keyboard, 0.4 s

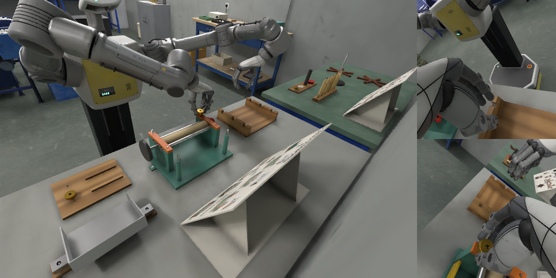R -6 420 718, 0 100 0, 75 0 67, 21, tips 16 32 134, 26 67 135, 6 71 135, -11 47 60. L 190 374 891, 0 100 0, 100 0 -6, 24, tips 15 -30 134, 25 -71 136, 6 -71 135, -12 -72 131. Base. Camera 554, 4 62 78, 100 -7 0

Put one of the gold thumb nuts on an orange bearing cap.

R> z5 thumb 1 -11 2 index 1 7 1 middle 0 8 2
